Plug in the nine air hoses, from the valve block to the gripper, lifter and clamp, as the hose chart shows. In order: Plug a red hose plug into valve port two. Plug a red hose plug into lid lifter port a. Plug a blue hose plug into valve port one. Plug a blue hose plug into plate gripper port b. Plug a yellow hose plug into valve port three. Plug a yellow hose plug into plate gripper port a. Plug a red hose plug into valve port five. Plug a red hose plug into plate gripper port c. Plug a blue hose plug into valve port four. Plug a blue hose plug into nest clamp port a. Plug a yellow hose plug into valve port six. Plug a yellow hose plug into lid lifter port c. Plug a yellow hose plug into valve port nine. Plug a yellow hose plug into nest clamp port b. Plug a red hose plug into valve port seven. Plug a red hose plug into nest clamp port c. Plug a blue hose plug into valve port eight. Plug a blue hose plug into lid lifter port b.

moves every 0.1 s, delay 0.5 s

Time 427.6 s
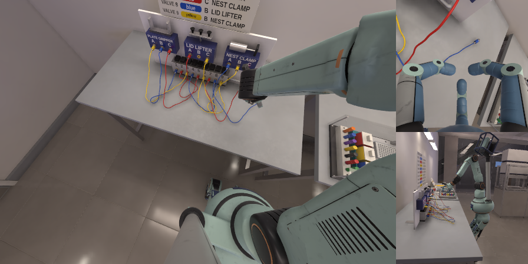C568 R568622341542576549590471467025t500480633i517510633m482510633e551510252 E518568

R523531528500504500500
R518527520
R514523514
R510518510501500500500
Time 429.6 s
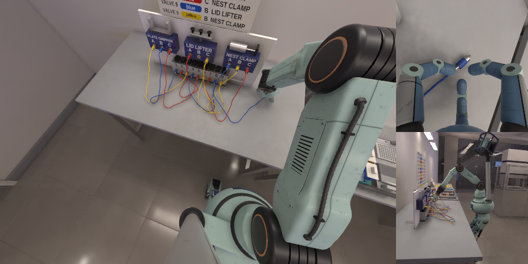C568 R606660372547579539586469458025t500480633i517510633m482510633e567543292 E518568

R500500500
hold
hold
R501501500500499500500
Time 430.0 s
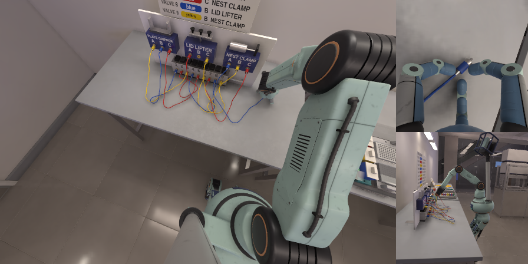C568 R608663373547579539586469459025t500480633i517510633m482510633e568546294 E518568

R501503500
R500506500
R500507500
R500507500
R501506500t500504501i496498500m504497500
R501504500
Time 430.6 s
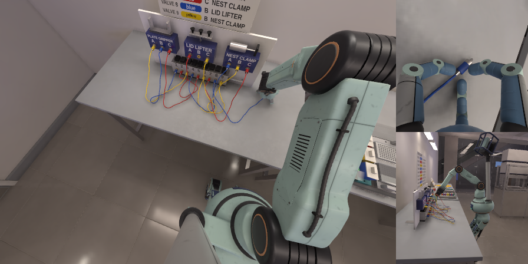C568 R608664373547579540586469459025t500480633i517510633m482510633e568546294 E518568

R501503500i496498500
Rt500504501i496497500m504496500
R501502500i496497500m504497500
Rt500504500i499500500m504497500
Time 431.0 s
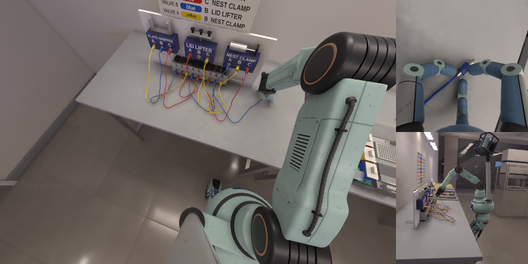C568 R608664373547579540586470459023t500481631i517510633m483511633e568547295 E518568

Rt500500499m504497500
R501503500m504497500
Rt500502499i497498498m502498498
Rt500504499i494497497m504498496
